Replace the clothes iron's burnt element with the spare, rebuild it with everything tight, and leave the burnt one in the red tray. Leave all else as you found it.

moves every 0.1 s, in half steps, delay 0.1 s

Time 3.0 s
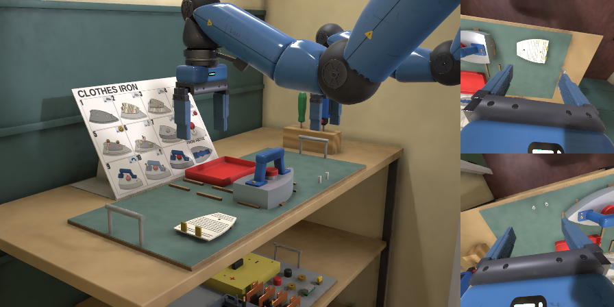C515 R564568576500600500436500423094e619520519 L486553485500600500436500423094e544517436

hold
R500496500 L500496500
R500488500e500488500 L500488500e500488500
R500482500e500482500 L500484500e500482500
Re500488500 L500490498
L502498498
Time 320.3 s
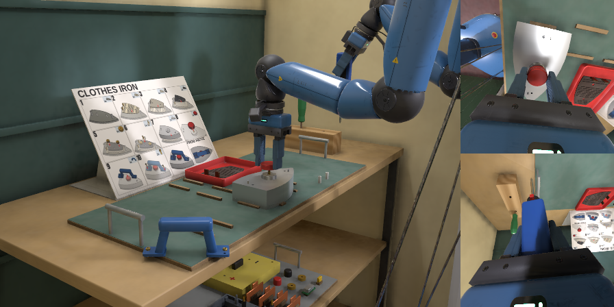C515 R582537633455587522456500410046e647535569 L523585541500600499420500560041e580534485

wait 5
L500500498
hold
hold
hold
L500506498
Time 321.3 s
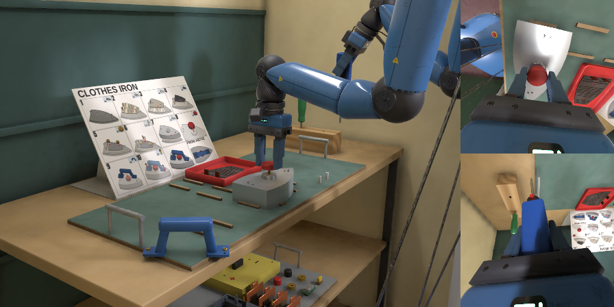C515 R583537633455586522456500410046e647535569 L523586541500600499420500560041e580534485

L498512498
L500512498
L500510500502502500500
hold
L500504500500500500500
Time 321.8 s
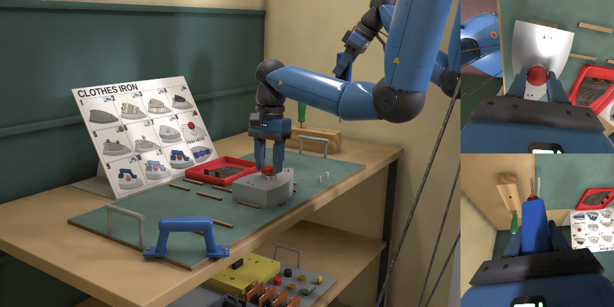C515 R583537633455586522456500410046e648535569 L523589541500600500421500561041e580534484

hold
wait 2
L500502498
L500506498
L500506500
hold
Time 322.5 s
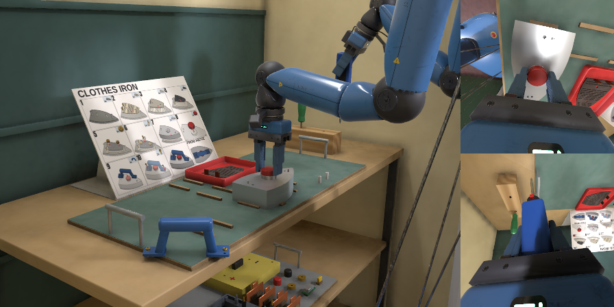C515 R583537633455586522456500410046e647534569 L523589541500600500421500561041e580534485

hold
L500502500500500500516
hold
hold
hold
hold
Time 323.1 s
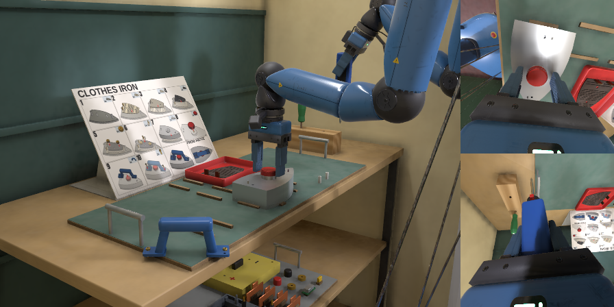C515 R582537633455587522456500410046e648535569 L523590541500600500421500561057e580534485

hold
L500492498
L500476498
L495468489500492500503
L483472472500476500500
L472484449500458500500
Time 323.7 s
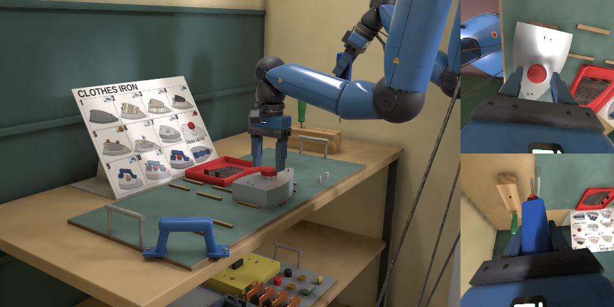C515 R583537633455586522456500410046e648535569 L522585539500600500418500557057e580534484

L460496425500440500497
L454502408500428500500
L453502402500424500500
L450500404500422500500
L448500406498420500500
